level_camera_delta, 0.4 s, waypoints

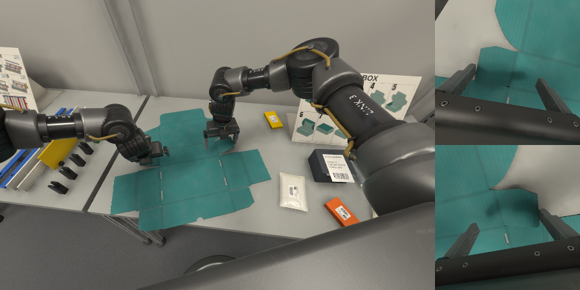R 14 604 480, -2 100 0, 97 2 23, 110. L -258 601 410, -8 91 40, 97 -2 23, 110. Head -14 52. Camera 650, 0 79 61, 100 0 0

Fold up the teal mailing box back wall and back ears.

R481479496499500502500 L519479505500500497500 E500500
